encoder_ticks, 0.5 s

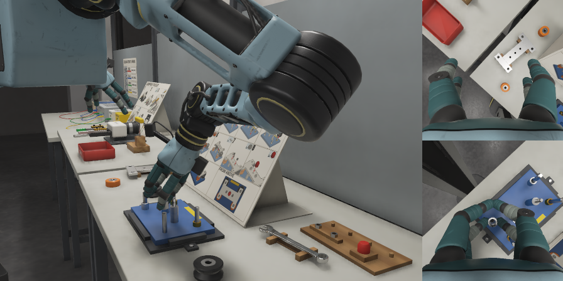R joints 31 55 -72 129 -110 66 -146, 234 -68 95, -25 44 -86, 86 50 0, 0, tips 19 -5 130, 19 7 130, -19 14 130, -19 -14 131. L joints -24 52 28 134 -137 91 -48, 400 424 229, 42 20 -88, 42 -91 0, 112, tips 19 66 131, 19 -66 131, -19 -66 131, -19 66 131. Torso joints 841. Base. Camera -180 -676 353, 67 72 -19, 73 -68 0
2403,2671,1226,3519,795,2802,392,0,19,-5,130,19,7,130,-19,14,130,-19,-14,131,1771,2636,2366,3571,486,3088,1502,112,19,66,131,19,-66,131,-19,-66,131,-19,66,131,841,0,0,2048

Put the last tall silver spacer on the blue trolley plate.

2391,2664,1216,3496,781,2787,378,0,19,3,127,19,-5,125,-19,1,125,-19,-1,126,1771,2636,2366,3571,486,3088,1502,112,19,66,131,19,-66,131,-19,-66,131,-19,66,131,841,0,0,2048
